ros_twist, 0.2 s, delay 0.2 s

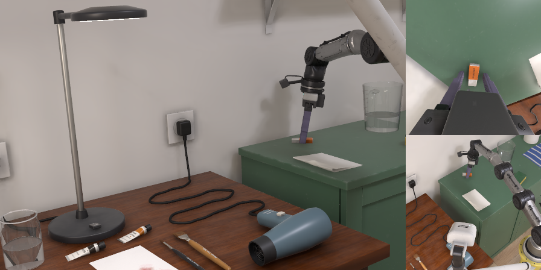R 662 -126 16, 12 13 -98, -73 69 0, 46. Camera -466 920 399, 83 -51 -23, -54 -84 -5

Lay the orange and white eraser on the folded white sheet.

twist: {linear: {x: 0.001, y: -0.002, z: -0.001}, angular: {x: 0.00, y: 0.00, z: 0.00}}
gripper: {position: 0.000}
